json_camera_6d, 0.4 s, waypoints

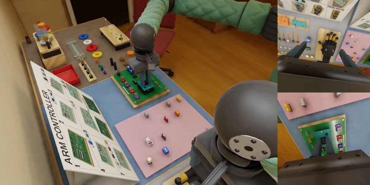R 27 -48 842, 6 70 71, -87 39 -31, 15. L 143 176 371, 6 71 71, -46 -61 65, 110. Camera 628, -6 -70 -71
{"right": {"position": [0.027, -0.048, 0.842], "rotation": [0.494, 0.595, -0.634, -0.867, 0.387, -0.313], "gripper": 0.015}, "left": {"position": [0.143, 0.176, 0.371], "rotation": [-0.887, 0.363, -0.286, -0.458, -0.609, 0.647], "gripper": 0.110}}

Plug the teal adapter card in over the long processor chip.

{"right": {"position": [0.026, -0.043, 0.847], "rotation": [0.494, 0.595, -0.634, -0.867, 0.387, -0.313], "gripper": 0.009}, "left": {"position": [0.143, 0.176, 0.371], "rotation": [-0.887, 0.364, -0.286, -0.458, -0.609, 0.648], "gripper": 0.110}}
